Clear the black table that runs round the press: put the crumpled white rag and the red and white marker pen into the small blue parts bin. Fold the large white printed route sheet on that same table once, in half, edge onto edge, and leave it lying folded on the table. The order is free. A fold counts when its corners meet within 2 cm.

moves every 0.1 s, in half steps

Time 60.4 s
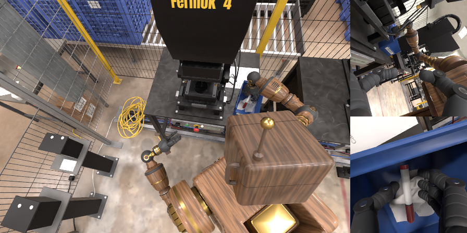C565 R607779414519598502582485444032t500474645i523524646m500524646r477524646e653724349 L482742329586490550515411456033t500526629i523398629m500475631r477398629e472772228

hold
R500490500
R498476501
R497460499
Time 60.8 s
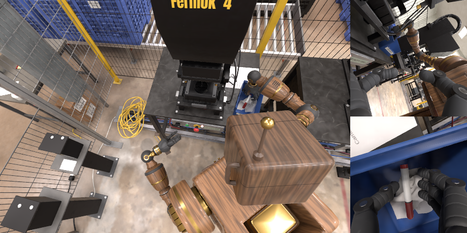C565 R607776414519598502582485444032t500474645i523524646m500524646r477524646e654722349 L482742329586490550515411456033t500526629i523398629m500475631r477398629e472772228

R495448498
R493432499
R493418499
R493414499
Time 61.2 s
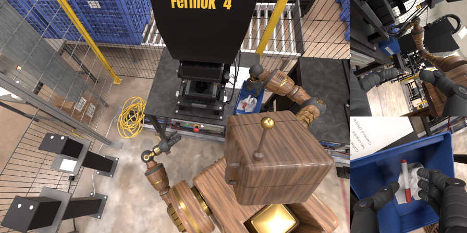C565 R605760413519598503582485444032t500474645i523524646m500524646r477524646e656712353 L482742329586490550515411456033t500526629i523398629m500475631r477398629e472772228

R492422497
R495440498
R497458499
R500476500
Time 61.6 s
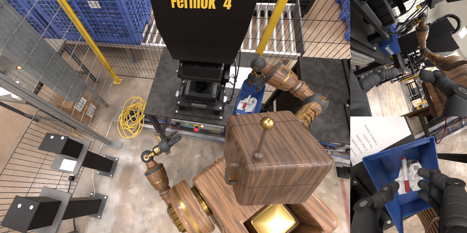C565 R604748413519598502582485444032t500474645i523524646m500524646r477524646e656706355 L482742329586490550515411456033t500526629i523398629m500475631r477398629e472772228

hold
hold
L501498497
R499500498
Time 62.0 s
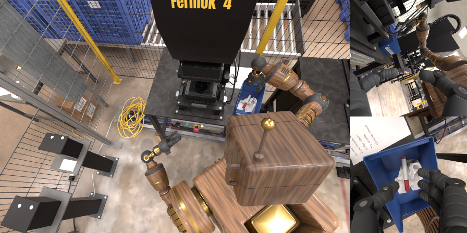C565 R604748413519598502582485444032t500474645i523524646m500524646r477524646e656705356 L482742328586490550515411456033t500526629i523398629m500475631r477398629e472772228

R500500500
hold
hold
hold
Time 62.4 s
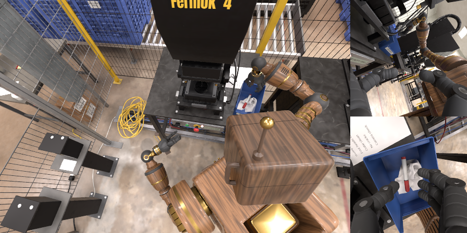C565 R604748413519598502582485444032t500474645i523524646m500524646r477524646e656705356 L482742329586490549515411456033t500526629i523398629m500475631r477398629e472772228

Rt500496502i500507502m500504502r500507502
Rt500483505i500529504m500518504r500525505
R498500501t500467504i500550500m500535503r500549500
Rt500456499i500568483m500542499r500568483
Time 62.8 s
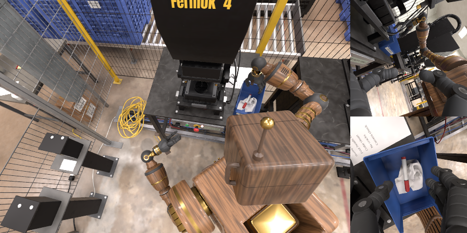C565 R604748413519598502582485444073t500456650i523558650m500546651r477556651e656705356 L481742329586490550515411456033t500526629i523398629m500475631r477398629e472772228

Rt500464497i500552480m500535496r500554480 L500500500
Rt500478496
Rt500488497i500514490r500514489
Rt500493497r500506495
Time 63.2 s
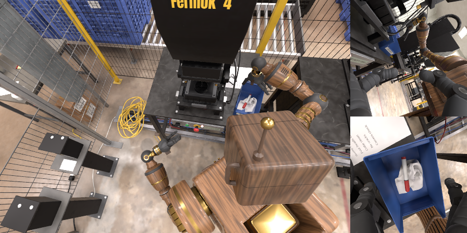C565 R604748413519598502582485444126t500427646i523601631m500573647r477600631e656706356 L482742329586490550515411456033t500526629i523398629m500475631r477398629e472772228

Rt500498498m500499500
R502496508501498502500t500508499m500490500
R504494518503498505500t500511500m500488500
R506492532502496510500t500512500m500489500
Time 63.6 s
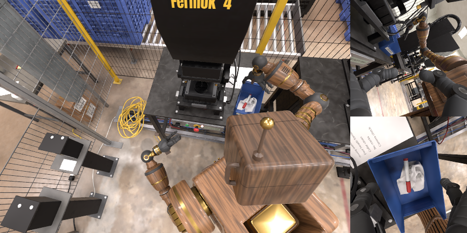C565 R605747416517599503583488445111t500434645i523603629m500563647r477602629e656705356 L481742329586490550515411456033t500526629i523398629m500475631r477398629e472772228

R509490544504492514500t500509500m500489500
R513490556506490517500t500507500m500489500
R517488565507488519500t500506500m500489500
R519494570508486523500t500506499m500489499
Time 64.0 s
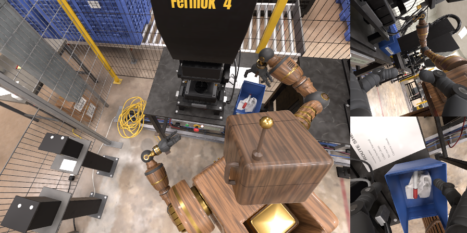C565 R607745429503600507588501452091t500442646i523603629m500551647r477602629e656703357 L482742329586490549515411456033t500526629i523398629m500475631r477398629e472772228

R526504572509484524500t500506499m500489500
R529518572512484525500t500507499m500488500
R524534571512484525500t500508499m500490500
R523546564514484525500t500509500m500495500
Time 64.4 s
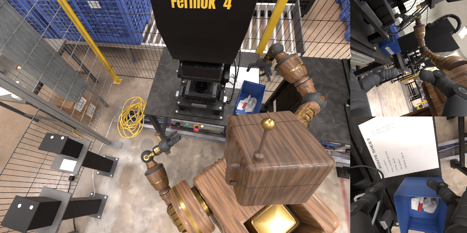C565 R613750444482597514591522464071t500450645i523603629m500539647r477602629e655706357 L481742329586490550515411456033t500526629i523398629m500475631r477398629e471772228

R524554557515486524500t500509500m500496500
R527556549517488523500t500509500
R525556546519490522500t500509500
R525550539519492518500t500501500m500495499
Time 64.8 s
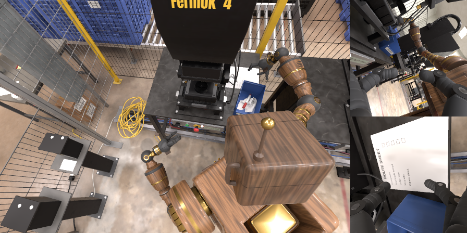C565 R618762455464591523588541476060t500459645i523603629m500536647r477602629e652712357 L482742329586490550515411456033t500526629i523398629m500475631r477398629e471772228

R520542533517494514500t500501500m500499500
R514534525514496511500t500501500m500498500
R510526517510498508500t500506500i500498501m500494500r500497502
R507514510506500504500t500504500i500499500m500501500r500501500
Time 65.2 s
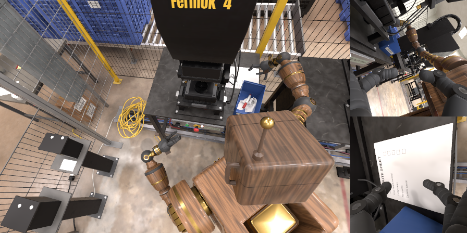C565 R620769461457585530585549483054t500461645i523601630m500532646r477601630e650717358 L481742329586490550515411456033t500526629i523398629m500475631r477398629e472772228

R503504503i500500499
hold
Ri500501500
Ri500501500
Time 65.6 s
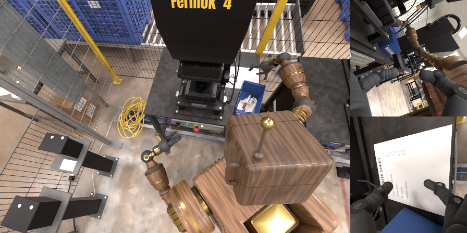C565 R620769461457585530585550483055t500462645i523603629m500535646r477603629e650717358 L482742329586490550515411456033t500526629i523398629m500475631r477398629e472772228

R499512498m500501500
R499528498
R497540499
R497546499i500501499
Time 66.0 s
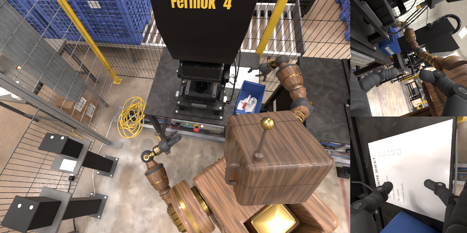C565 R620776461457585530585550483055t500462645i523601630m500536646r477603629e648720357 L482742329586490550515411456033t500526629i523398629m500475631r477398629e472772228

R499542498
R499530498
R500522500
R500520500
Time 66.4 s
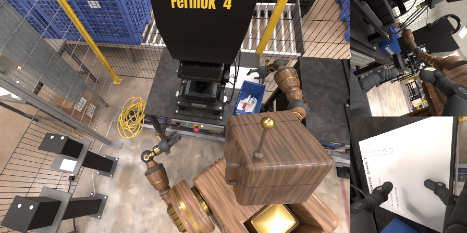C565 R620782460457585530585550483054t500462645i523601630m500534646r477603629e645724357 L482742329586490550515411456033t500526629i523398629m500475631r477398629e472772228

R500514500
Rm500503501
Rm500505502
Rm500506502
Rm500507502
R504502498m500508502
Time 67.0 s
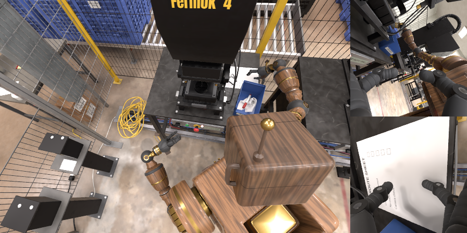C565 R620783460457585530585549483051t500462645i523601630m500531645r477603629e645724358 L481742328586490550515411456033t500526629i523398629m500475631r477398629e472772228

R514496496m500509502
R525496493m500510502
R534498493501500502500m500509502
R536496492m500509501
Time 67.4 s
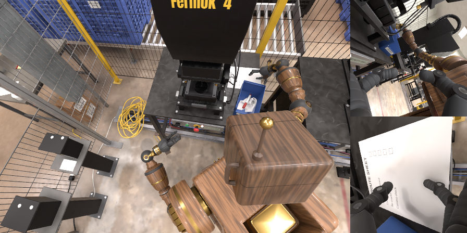C565 R625782459457585530585550483055t500462645i523601630m500535647r477603629e648722357 L481742329586490550515411456033t500526629i523398629m500475631r477398629e472772228

R532490492
R535484490
R540478490
R554486488m500496499
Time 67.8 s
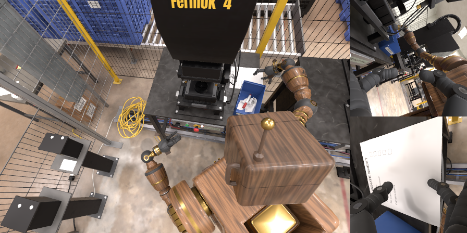C565 R632779458456585531585550483062t500462645i523601630m500543648r477603629e652717355 L482742329586490550515411456033t500526629i523398629m500475631r477398629e472772228

R563502489m500494499 L500500500
R549526491m500494499
R523548494
R496548500
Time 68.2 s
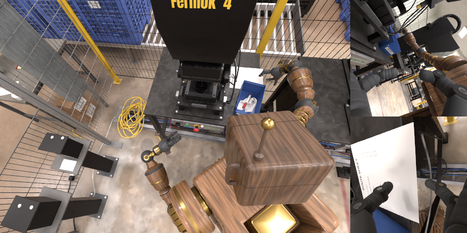C565 R642784456456584530585550483057t500462645i523601630m500537647r477603629e651718356 L482742329586490549515411456033t500526629i523398629m500475631r477398629e472772228

R478532506
R470514507
R468504506
R479498503
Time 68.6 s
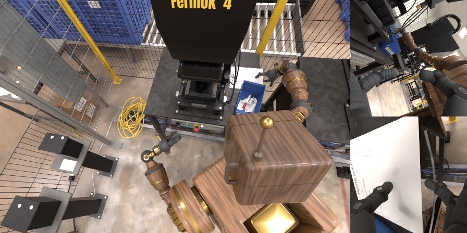C565 R636789457456585530585550483056t500462645i523601630m500537647r477603629e648722357 L481742329586490550515411456033t500526629i523398629m500475631r477398629e472772228

hold
R501498497 L502498499
hold
hold
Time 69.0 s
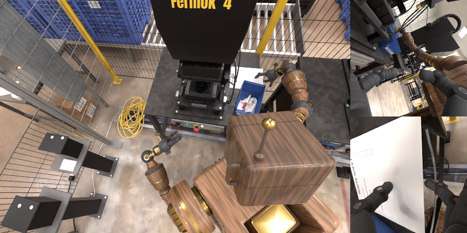C565 R636788457456585531585550483056t500462645i523601631m500537647r477603629e648722356 L482742329586490549515411456033t500526629i523398629m500475631r477398629e472772228

L497500499
hold
hold
hold
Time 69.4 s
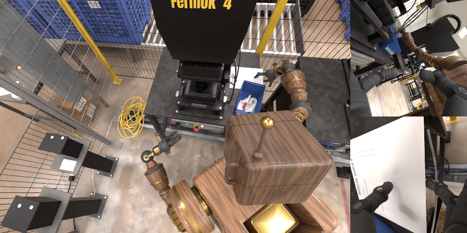C565 R635788457456585530585550483056t500462645i523601631m500537647r477603629e648722356 L481742329586490550515411456033t500526629i523398629m500475631r477398629e471772228

hold
R502500499
R500500500t500505500m500495500 L500500500
R493498499
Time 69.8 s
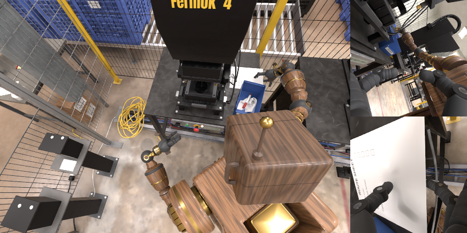C565 R635789457456585530585550483055t500463645i523601630m500536647r477603629e647722357 L481742329586490550515411456033t500526629i523398629m500475631r477398629e472772228

R485498500m500495500
R492498502t500505500m500495500
R503496501t500505500m500495500
R508494498t500505500m500495500 L500500500
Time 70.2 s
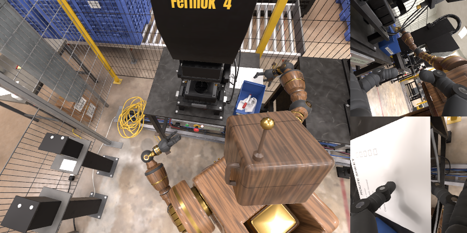C565 R634788458456585530585550483044t500468645i523601631m500530647r477603629e647722356 L481742329586490550515411456033t500526629i523398629m500475631r477398629e472772229

R507494497t500505500m500495500
R505494497t500505500m500495500
R504494498t500505500m500495500
R504494498t500505500m500495500
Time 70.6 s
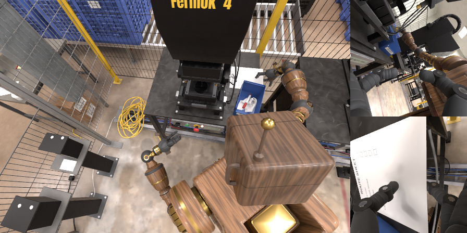C565 R635787457456585530585550483033t500473645i523601631m500524647r477603629e648721356 L482742329586490550515411456033t500526629i523398629m500475631r477398629e472772228

R504494500t500505500m500495500
R504494500t500505500m500495500
R505494497t500505500m500495500
R505494497t500505500m500495500
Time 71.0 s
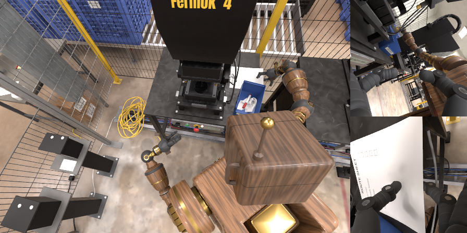C565 R636786457456585530585550483022t500479645i523601631m500519647r477603629e649721356 L482742329586490550515411456033t500526629i523398629m500475631r477398629e472772228

R504494498t500505500m500495500
R505494497t500505500m500495500
R505494497t500505500m500495500
R506494499t500505500m500495500
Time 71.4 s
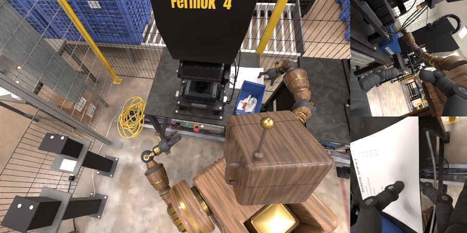C565 R637785457456585530585550483012t500484645i523601631m500513647r477603629e650719356 L482742329586490550515411456033t500526629i523398629m500475631r477398629e472772228

R506494499t500505500m500495500
R505494497t500505500m500495500
R505494497t500505500m500495500
R505494497t500505500m500494500
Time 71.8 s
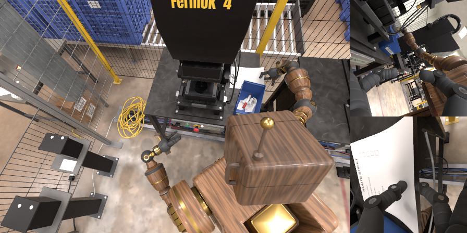C565 R638784456456585530585550483001t500489645i523601631m500508647r477603629e651718355 L482742329586490550515411456033t500526629i523398629m500475631r477398629e472772228

R504494498t500505500m500494500
Rt500505500m500494500
R502498499t500506499m500493499
Rt500505498i500501499m500493497r500499501 L501498497
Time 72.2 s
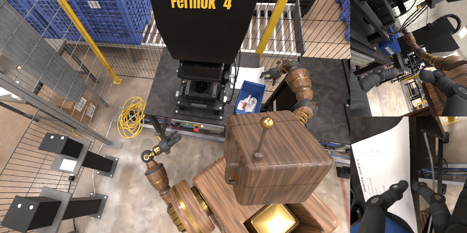C565 R640783456456585531585550483000t500490646i523601631m500507649r477603629e651718355 L482742329586490549515411456033t500526629i523398629m500475631r477398629e472772228

R500500500t500507497i500499501m500489495r500496504
R498500501i500497502r500495504
R498500501i500497503r500494505
Ri500497502
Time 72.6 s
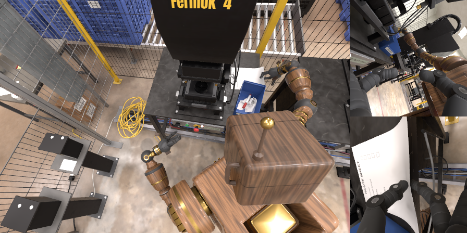C565 R639783456456585530585550483000t500490646i523598633m500507649r477598633e651718355 L481742329586490550515411456033t500526629i523398629m500475631r477398629e472772228

Ri500495504r500494504
Ri500496503
Ri500495503r500495503
R500490500499500498500i500497502
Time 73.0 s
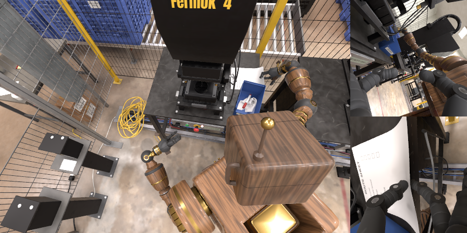C565 R639783457456585530585550483000t500490646i523594636m500507649r477592637e651718355 L481742329586490550515411456033t500526629i523398629m500475631r477398629e472772228

R496472502498500496500i500497502
R494458505500500496500
R490452507499500494500
R483452510497500495500
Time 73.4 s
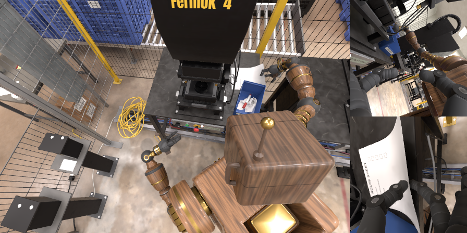C565 R637776458459586530587547483000t500490646i523591638m500507649r477591637e653714355 L482742329586490550515411456033t500526629i523398629m500475631r477398629e472772228

R474452516498500492500
R468454521498500492500
R463456524498500492500
R457460526498500492500
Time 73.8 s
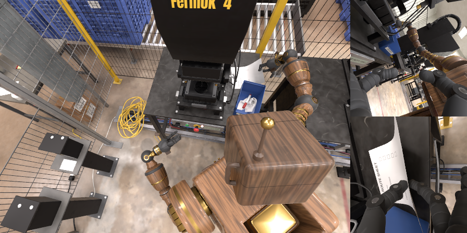C565 R631766462464589529589541482000t500490646i523591638m500507649r477591637e649714359 L482742329586490550515411456033t500526629i523398629m500475631r477398629e472772228

R454466530498500490500
R451474532498500492500
R447484533499500494500
R444490532
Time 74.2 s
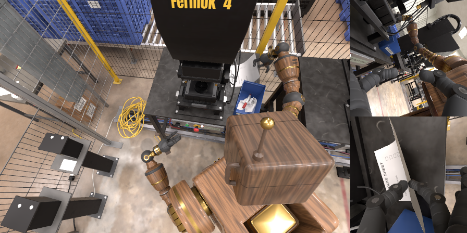C565 R621760469470591527592536482000t500490646i523591638m500507649r477591637e637718367 L482742329586490550515411456033t500526629i523398629m500475631r477398629e472772228

R443494529498500496500
R443498524
R441502521
R448504515
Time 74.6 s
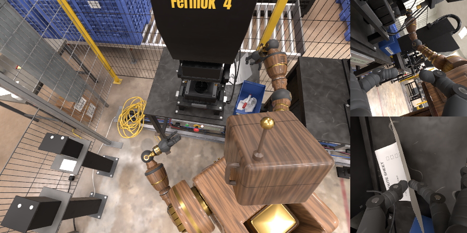C565 R608760474471592526592534482000t500490646i523591638m500507649r477591637e624720374 L482742329586490550515411456033t500526629i523398629m500475631r477398629e472772228

R459504512502500499500
R475502507
hold
hold
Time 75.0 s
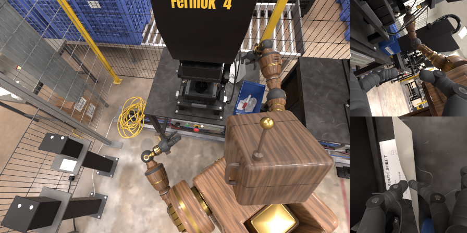C565 R602760476471592527592534482000t500490646i523591638m500507649r477591637e620721375 L482742329586490550515411456033t500526629i523398629m500475631r477398629e472772228

hold
R498500501
R482504504501502502500t500510496i500499501m500485493r500498502
R465508505502502504500t500511495i500495503m500483492r500496503
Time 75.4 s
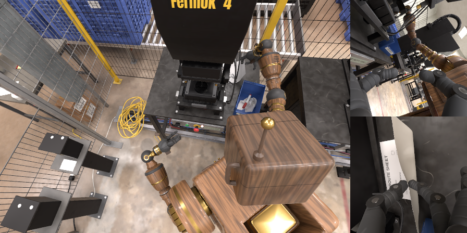C565 R600761476471592528592535481000t500490646i523591638m500507649r477591638e619721376 L482742329586490550515411456033t500526629i523398629m500475631r477398629e472772228

R455510508500502504500i500494504r500494504
R451508509501502506500r500493504
R450508510503502505500t500511495i500495503r500493504
R454508510502502504500r500493503
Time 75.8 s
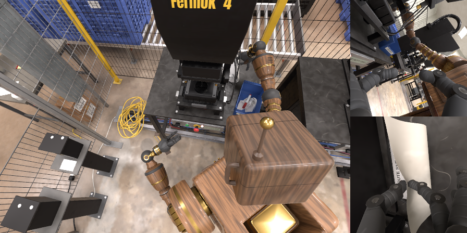C565 R590763478468590529590538480000t500491646i523585642m500507649r477584642e613723377 L482742329586490550515411456033t500526629i523398629m500475631r477398629e472772228

R455504508500502504500r500494503
R458502509502502504500i500498501
R458504509503502505500
R459504508501502506500
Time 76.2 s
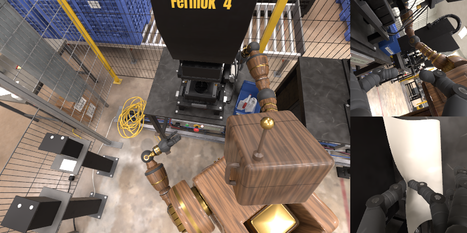C565 R580764480465589530589542479000t500491646i523582644m500507649r477579645e607724378 L482742329586490550515411456033t500526629i523398629m500475631r477398629e472772228

R465506505501502506500i500498500
R469506505503502505500r500499500
R471508504503502505500i500498501
R476506505503502505500i500497501
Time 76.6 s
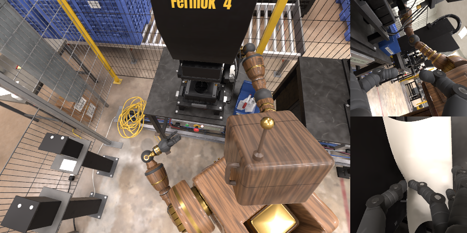C565 R573766482462587531586546479000t500491646i523580644m500507649r477577645e603724378 L482742329586490550515411456033t500526629i523398629m500475631r477398629e472772228

R486504502
hold
hold
hold
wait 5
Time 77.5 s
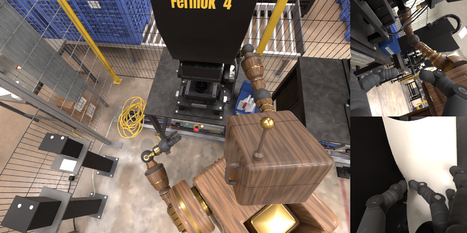C565 R571766482461586532586547478000t500491646i523577645m500507649r477577645e603725378 L482742329586490550515411456033t500526629i523398629m500475631r477398629e472772228

R504508500
R509518500499500498500
R509522500
R509520500499500498500
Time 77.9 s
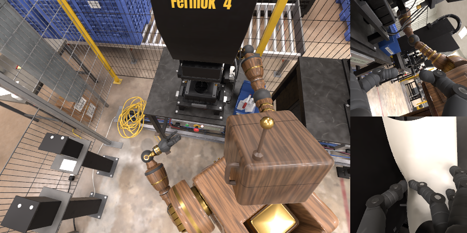C565 R572769482462587532586546478000t500491646i523577645m500507649r477577645e602725378 L482742329586490550515411456033t500526629i523398629m500475631r477398629e472772228

R510518498
R507516497499500498500
R508518498
R507518501501500497500
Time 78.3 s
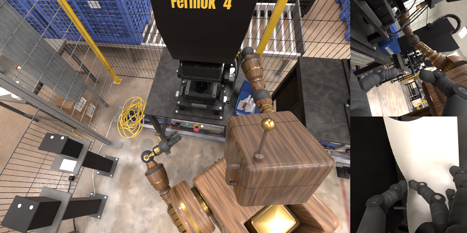C565 R574774482462587531587545478000t500491646i523577645m500507649r477577645e602725378 L482742329586490550515411456033t500526629i523398629m500475631r477398629e472772228

R506514499
R504512498499500498500
R504510498
R502508499
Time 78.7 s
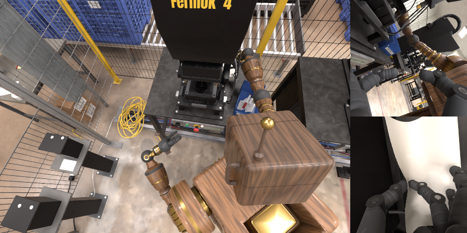C565 R575777482464588531587544478000t500491646i523577645m500507649r477577645e602725378 L482742329586490549515411456033t500526629i523398629m500475631r477398629e472772228

R499506498
hold
Rt500510496m500484493
Rm500483492
Rt500511495
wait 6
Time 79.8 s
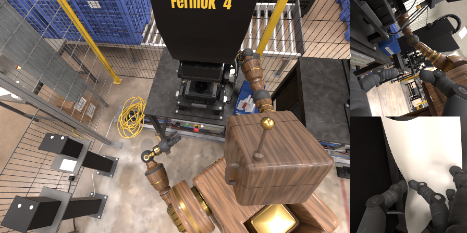C565 R575777482464588531587543478000t500491646i523577645m500507648r477577645e602726378 L482742329586490550515411456033t500526629i523398629m500475631r477398629e472772228

hold
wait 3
R513500500
R529500500
R539502498
